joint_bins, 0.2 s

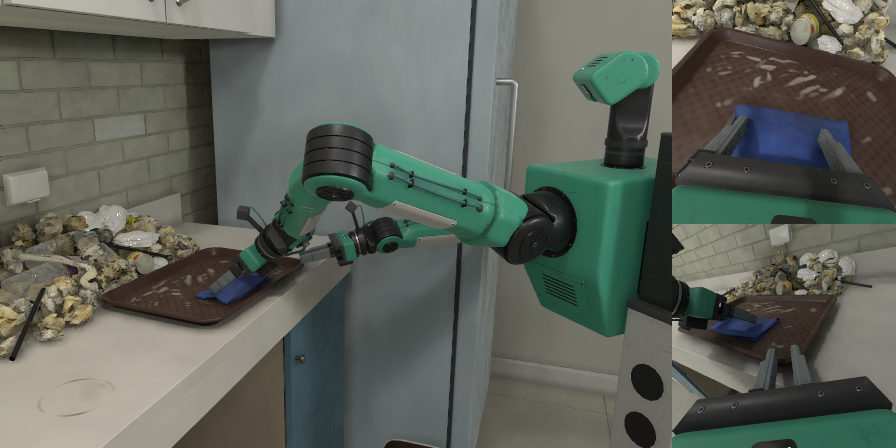R joints 72 -21 -87 62 37 -16 -145, 542 477 34, 27 94 -23, 96 -28 0, 20. L joints 16 114 -41 117 -139 47 96, 475 684 30, 54 53 -65, 71 -71 0, 100. Torso joints 540. Camera -737 995 481, 87 -41 -25, -43 -90 0

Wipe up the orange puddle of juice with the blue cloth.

128 128 128 128 128 128 128 46 127 127 128 127 127 128 128 233 128
